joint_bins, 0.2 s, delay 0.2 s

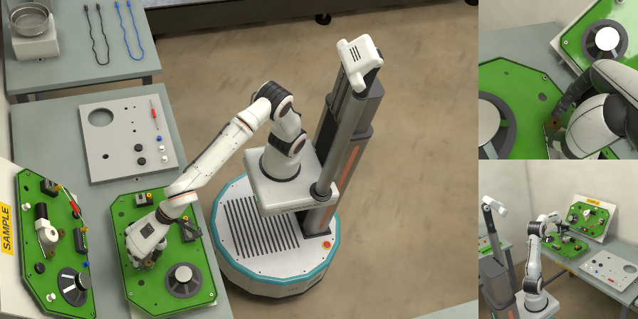R joints -33 20 90 -22 40 9, 643 374 54, 0 0 -100, 93 37 0, 8, tips 19 46 176, 24 87 178, 10 63 98, -14 59 88, -31 57 79. Torso joints 331. Base. Camera 689 1105 1601, -23 -55 -80, -96 26 9

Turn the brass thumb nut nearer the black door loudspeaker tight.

128 128 128 128 128 128 28 126 125 128 128 130 128 128 128 128 128 128 128 128 128 128 128 128 128 128
